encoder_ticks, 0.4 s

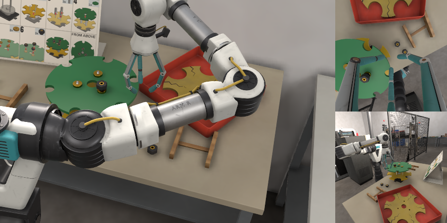R joints 111 65 -90 110 -78 101 26, 446 -264 216, 0 1 -100, -94 -34 0, 43, tips 0 -28 199, 25 14 200, -24 14 199. Torso joints 292. Base. Camera -632 -438 1140, 73 6 -68, 14 -99 7
3315,2790,1019,3304,1160,3194,2346,43,0,-28,199,25,14,200,-24,14,199,292,0,0,2048

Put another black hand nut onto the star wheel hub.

3217,2875,965,3328,1058,3085,2115,44,0,-27,200,25,14,200,-25,14,199,292,0,0,2048
